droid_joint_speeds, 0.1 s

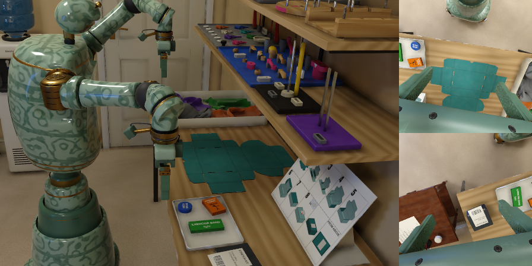R joints 102 16 73 73 40 135 40, 385 -635 1114, 0 0 -100, 0 100 0, 110. L joints 139 19 -106 98 162 -103 104, 408 49 1198, 0 0 -100, 0 100 0, 110. Torso joints 332. Base. Camera 346 -1538 1689, 12 89 -43, 99 -11 4

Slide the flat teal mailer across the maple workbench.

[0.00, 0.02, 0.01, -0.01, 0.00, 0.00, -0.01, 0.00, 0.01, -0.01, 0.00, 0.00, 0.01, 0.00, 0.01, 0.00, 0.000, 0.103, 0.090, 0.11]
